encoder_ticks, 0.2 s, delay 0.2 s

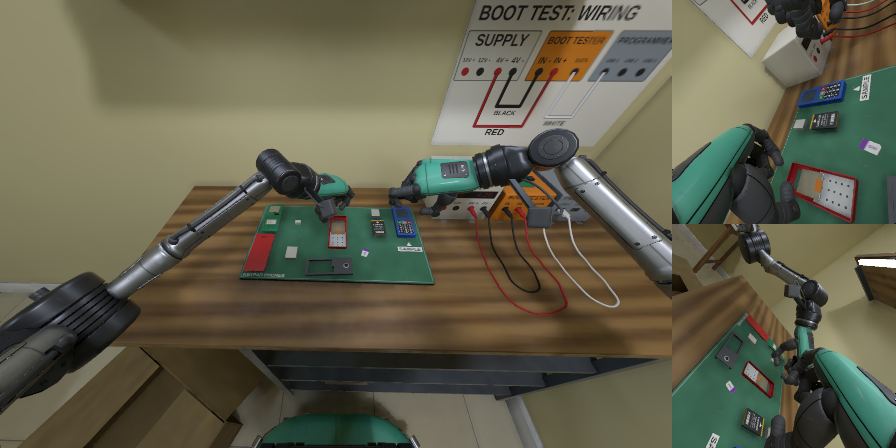R joints 45 54 -26 110 100 -67 -57, 503 -147 144, 29 26 -92, 5 96 29, 26, tips 17 18 107, 16 75 108, 6 43 74, -9 40 66, -21 39 60. L joints 59 27 -52 99 47 -65 5, 572 0 68, 16 -4 -99, -66 74 -14, 11, tips 17 -29 106, 18 -65 107, 6 -44 74, -10 -40 66, -22 -39 59. Torso joints 205. Base. Head 0 36. Camera 162 0 454, 70 0 -72, 0 -100 0
2556,2661,1756,3299,3180,1285,1403,26,17,18,107,16,75,108,6,43,74,-9,40,66,-21,39,60,2722,2360,1460,3176,2580,1313,2102,11,17,-29,106,18,-65,107,6,-44,74,-10,-40,66,-22,-39,59,205,0,0,2048,2048,2457

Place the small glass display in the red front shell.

2556,2662,1756,3299,3180,1286,1403,26,16,18,107,16,75,108,6,43,74,-10,40,66,-21,40,59,2688,2325,1452,3204,2403,1237,2341,11,17,-29,107,17,-66,107,6,-44,74,-10,-40,66,-21,-39,59,205,0,0,2048,2048,2457
